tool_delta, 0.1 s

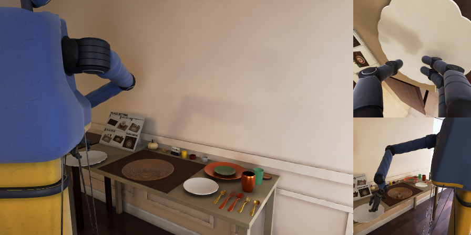R -667 607 1676, 6 83 56, -71 43 -56, 45, tips 0 -34 176, 15 33 178, -15 33 178. Base. Camera 676, 0 21 98, 100 0 0

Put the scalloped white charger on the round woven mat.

R517517483502499481501t500500500i500501500m500500500 B500500500
